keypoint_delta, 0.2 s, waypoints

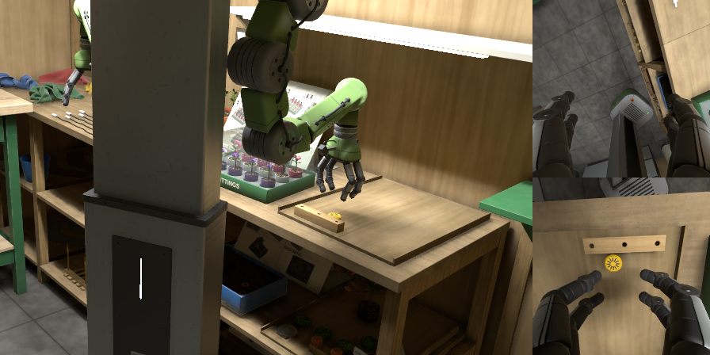R 230 543 1479, -1 100 0, -69 0 72, 53, tips 18 -35 147, 18 34 146, -18 34 147, -18 -34 147. L -480 409 1730, 0 100 0, 94 0 35, 126, tips 18 74 147, 18 -74 147, -18 -74 147, -18 74 147. Base. Camera 1473, 3 33 94, 100 -8 0

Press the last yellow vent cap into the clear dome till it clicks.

R506516492500500500500501500t500500500i500499500m500500500r500500500 L500500500500500500500500500 B500500500
